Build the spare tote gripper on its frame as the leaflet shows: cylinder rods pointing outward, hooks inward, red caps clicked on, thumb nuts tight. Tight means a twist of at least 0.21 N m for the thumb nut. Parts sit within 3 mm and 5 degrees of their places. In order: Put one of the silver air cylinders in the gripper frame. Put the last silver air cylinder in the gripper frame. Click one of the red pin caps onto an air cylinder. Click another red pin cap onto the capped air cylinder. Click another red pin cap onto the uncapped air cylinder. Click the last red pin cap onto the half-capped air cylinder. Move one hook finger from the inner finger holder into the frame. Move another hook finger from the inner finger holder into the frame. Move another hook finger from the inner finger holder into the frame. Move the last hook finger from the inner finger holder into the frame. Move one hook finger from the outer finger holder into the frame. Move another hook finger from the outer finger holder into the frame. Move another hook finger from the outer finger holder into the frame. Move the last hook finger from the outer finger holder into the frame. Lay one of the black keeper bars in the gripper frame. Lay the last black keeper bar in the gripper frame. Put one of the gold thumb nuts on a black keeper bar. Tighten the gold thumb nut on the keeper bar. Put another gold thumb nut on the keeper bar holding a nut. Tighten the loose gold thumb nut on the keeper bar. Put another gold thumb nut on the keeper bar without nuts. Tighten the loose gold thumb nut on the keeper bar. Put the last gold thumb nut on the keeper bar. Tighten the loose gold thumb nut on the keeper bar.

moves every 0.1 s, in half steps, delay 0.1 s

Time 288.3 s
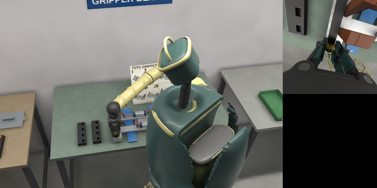C543 R467874554501600501600499506023e550797637

R500500496499552503514
R500500496499524503510
hold
R499498496500500500500
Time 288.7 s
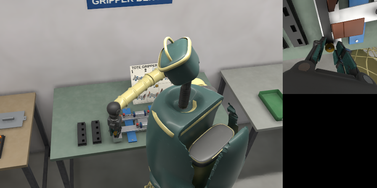C543 R467874554500600500596500473033e552802637

R499500498500492500500
R500500500500456500500
R500500500500416500500e489470506
R500498500500398500500
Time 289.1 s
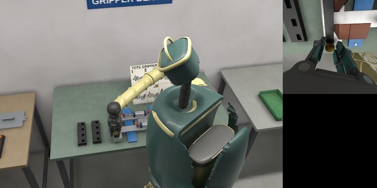C543 R467874554500600500600500496033e551800637

R499500498499392498500e483460506
R500498500502394499500
R500498500502394499500e485460506
R500498500499394498500
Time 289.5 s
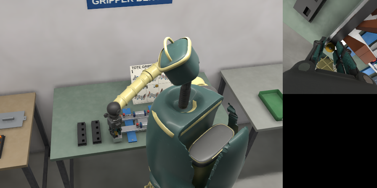C543 R467874554499600501572500570033e547792638

R500500500499396498500
R500500500500396500500e485462501
R500500500500394500500
R500498500499394498500e485466499
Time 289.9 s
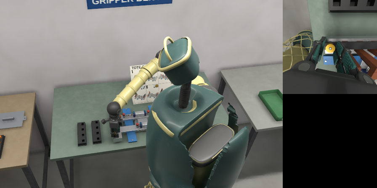C543 R467874554500600500500500600033e544783639

R500498500499394498500
R500500500500394500500e484464497
R500498500500396500500
R500498500502400499500e483468496
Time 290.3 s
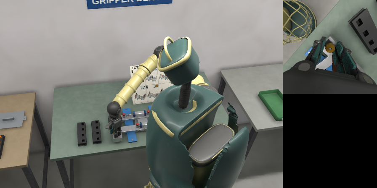C543 R467874554500600500427500568033e540775638

R500498500502400499500
R500500500499398498500e483466494
R500500500499398498500
R500500500499398498500e482468492
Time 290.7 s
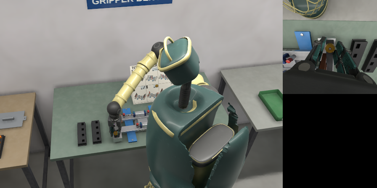C543 R467874554500600500400500498033e536767637

R499498498500398500500
R500498500500400500500e484468491
R500498500502400499500e484472491
R500500500502398499500
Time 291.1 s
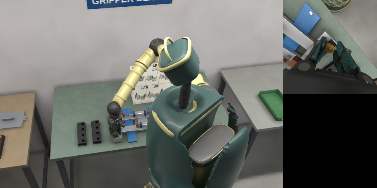C543 R467874554500600500430500429033e533759636

R500500500499398498500e483472489
R500500500499398498500
R500498500500398500500e482468487
R500498500502404499500e482474487
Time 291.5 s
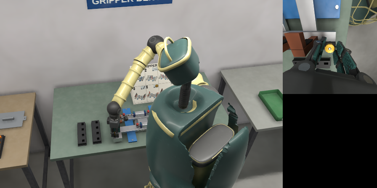C543 R467874554500600500500500400033e529753634

R500500500502426499500
R500500500500450500482
R500498500500474500500
hold
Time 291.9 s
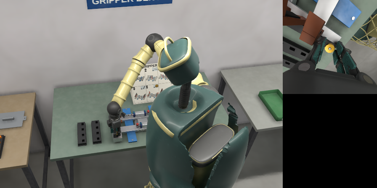C543 R467874554499600500548500412028e527748632

R500500500
hold
hold
R500500500500544500500e509516507
R500500500500588500500
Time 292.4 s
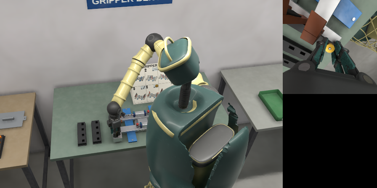C543 R467874554500600500549500413023e526747631

R500500500500602500500e518530515
R500500500498604501500
R500500500499602503500
R500500500501602502500e519534512
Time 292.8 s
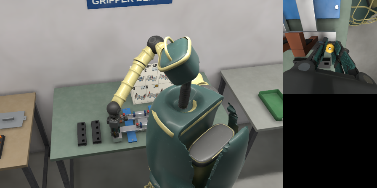C543 R467874554500600500479500402023e529754634

R500500500501602502500
R500500500499602503500
R500500500499602503500
R500500500498602501500e521536509
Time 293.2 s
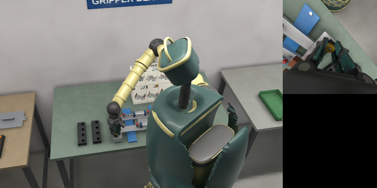C543 R467874554500600500416500445023e533760636

R500500500498602501500e522544509
R502500499501602502500
R501500497501602502500e517534506
R501500497501602502500
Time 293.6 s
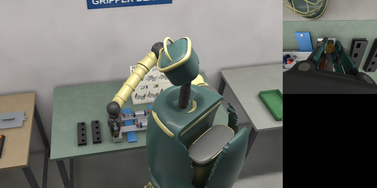C543 R467874554500600500402500520023e537768638

R501500497499602503500e518538504
R501500497499604503500
R501500497499602503500e520540503
R501500497500600500500
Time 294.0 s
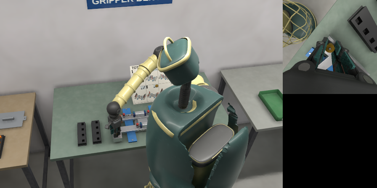C543 R467874554500600500446500584023e540776638

R501500497500602500500e518538502
R501500497498596501500
R501500497501574502500
R500498496501548502500e508522499
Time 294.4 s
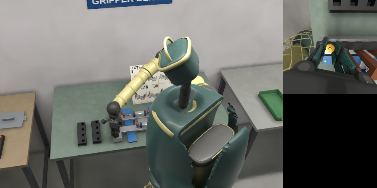C543 R467874554500600500516500599023e544784639

R500498496500526500500
hold
hold
hold
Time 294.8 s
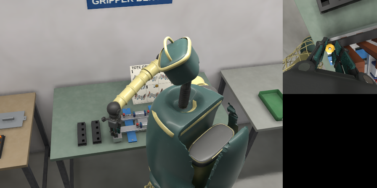C543 R467874554500600500536500593024e545786639

hold
R501498497500504500514
R501498497500502500509
hold
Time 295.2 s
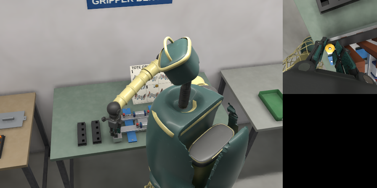C543 R467874554500600500537500593037e545786639

R499500498
hold
hold
R500474500
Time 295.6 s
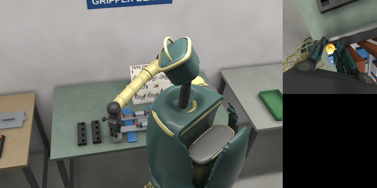C543 R467874554500600500537500593033e545786639

R500446500
R501430497
R499428498e503462507
R498438501e501470504
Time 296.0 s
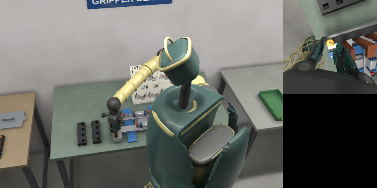C543 R467862554499600500537500593033e545780640

R500456500
R500476500
R500492500
hold
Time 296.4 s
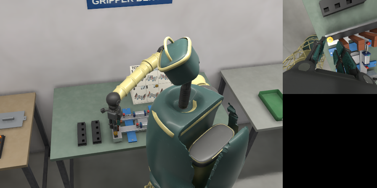C543 R467854554499600500537500593033e546775641

hold
hold
Re491472499
Re480434497
Re475420496
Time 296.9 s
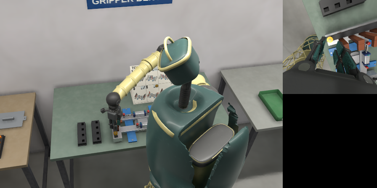C543 R467854554500600500537500593033e545772641

hold
Re474422486
R501500502e468398482
Re471410479
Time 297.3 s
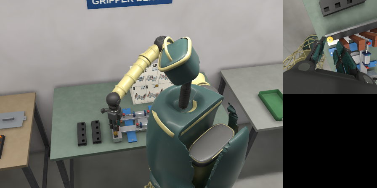C543 R467854554499600500537500593033e540757639

Re472424476
Re473424474
R501498502e472424470
Re470426466
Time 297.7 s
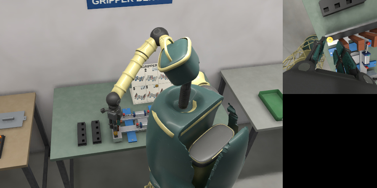C543 R467855554499600500537500593033e534738634

Re469426462
Re467428457
Re467428452
R501498502e468432450
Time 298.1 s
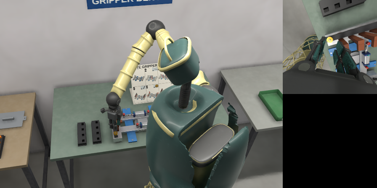C543 R467854554499600500537500593033e527722625

Re467436446
Re466438444
R500500500e467442440
Re466444438
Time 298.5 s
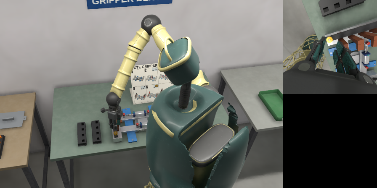C543 R467854554499600500537500593033e520707614

Re467448435
R500498500e469450433
Re469456433
R500498500e472460436
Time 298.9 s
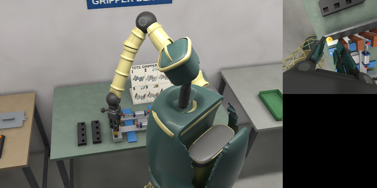C543 R467854554500600500537500593033e512696600

Re483478459
hold
hold
R512468510
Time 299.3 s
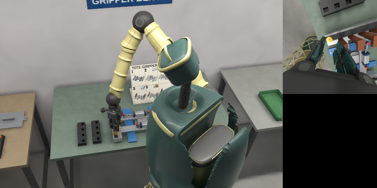C543 R467854554500600500537500593033e508690591

R527440522500496500500
R556434541500494500500
R581448562499492498511
R590462575499492498500
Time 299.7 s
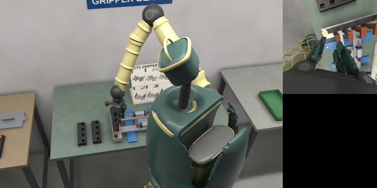C543 R476843560499600500534500594033e521683596

R590474582499492498500e613476552
R590480582499490498500
R590482582499490498500
R590482586501490497500
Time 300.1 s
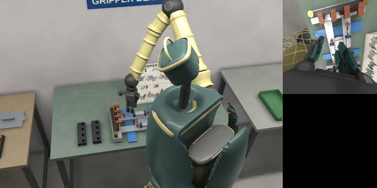C543 R495837578500600499527501596044e547678609

R587480591501488497500
R585480590501488497500
R582482589499488498500
R579482592501488497500e639512517
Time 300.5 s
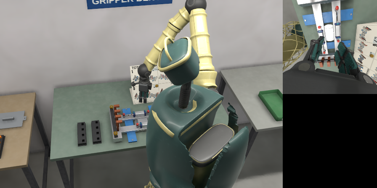C543 R514833597500600498519502598044e579678619

R579480597501488497500e634514505
R578480599501488497500e632520500
R576480600501488497500e625528496
R573480599501488497500e612528492
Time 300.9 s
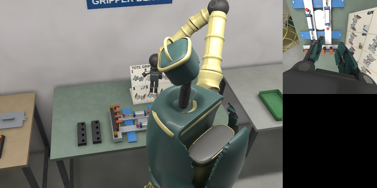C543 R531829618500600498509502600044e611683621

R570480602501488497500
R564480604501488497500
R563480607501488497500
R561480607501490497500
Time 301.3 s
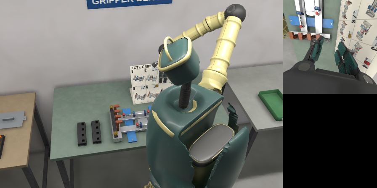C543 R546825640499600497500503600044e635691619

R560478610501490497500
R558478609501490497500
R556480611501490497500
R551480609501490497500
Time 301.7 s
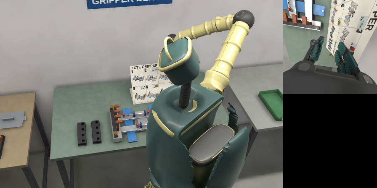C543 R559821664500600497492503600044e649699617

R546480607501490497500
R541482600501492497500
R536482591502494499500
R531484582502494499500
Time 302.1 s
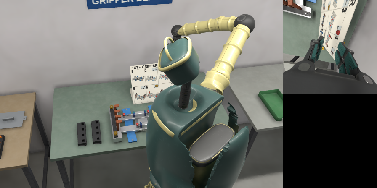C543 R569817686500600496485504599044e653706619

R527486578502494499500
R525490572501496497500
R522492571501496497500e475508518
R520498570e471510519
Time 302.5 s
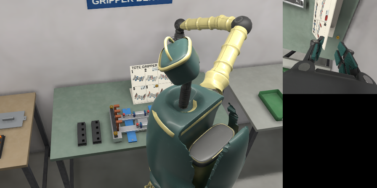C543 R575815704501600496481504598044e650711623

R519506568e470516522
R515520558e472520523
R511534547e472522523
R507552531e478526521
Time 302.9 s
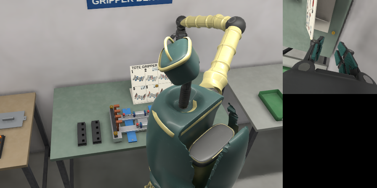C543 R579818718501600496480505598044e644715628

R503566518e482530520
R500582506e482532520
R498598501e481540522
R497608497e479544523
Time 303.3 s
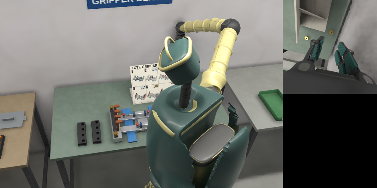C543 R580835722501600496481504598044e638721633

R497612497503498501500e475548524
R496606495e472546523
R498596494e475546520
R496584495e475548520
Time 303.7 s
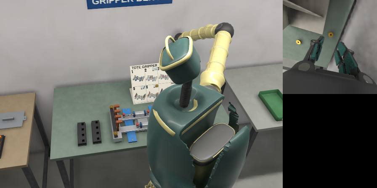C543 R580858722501600496480504598044e632730638

R496576495e477546517
R496564495e478540515
R495556493e481540513
R495546493e486536509
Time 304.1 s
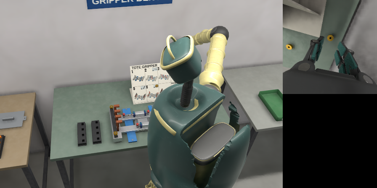C543 R581875722501600496480504598044e626738642

R498534494e488532509
R498526494
R496516495
R499508496500500500500
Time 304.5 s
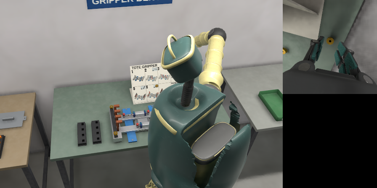C543 R581882722501600497480504598044e623743644

hold
hold
hold
R497500497
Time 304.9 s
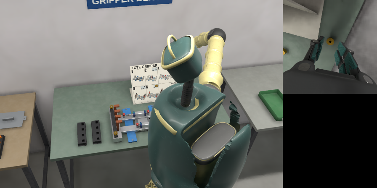C543 R580883722501600497480504598044e623743644

hold
hold
hold
hold
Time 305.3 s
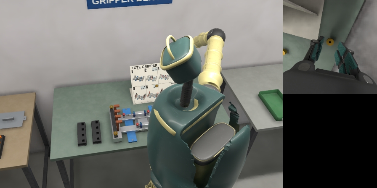C543 R580883722501600497480503598044e622744644

hold
hold
R504502499
R504502500
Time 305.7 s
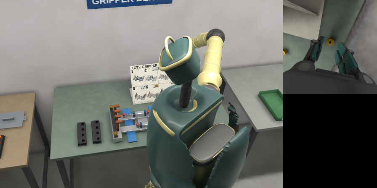C543 R580883721501600497480503598044e623745644

R504502500
hold
hold
R497518497500500500496
